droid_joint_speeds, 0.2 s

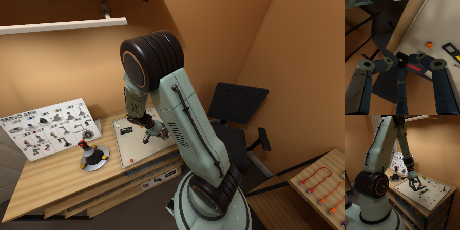R joints 1 27 123 -33 48 48, 319 -108 928, -30 -40 -87, 91 -39 -13, 23, tips 0 -18 145, 20 10 146, -17 7 146. Torso joints 302. Base. Head -48 48. Camera 23 151 1553, 45 -50 -74, -74 -67 0

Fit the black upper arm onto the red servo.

[-0.42, 0.29, -0.24, -0.59, 0.35, 0.92, 0.94, 0.000, 0.000, 0.000, 0.000, 0.000, 0.000, 0.000, 0.000, 0.000, 0.000, 0.000, 0.000, 0.00, 0.00, 0.00]
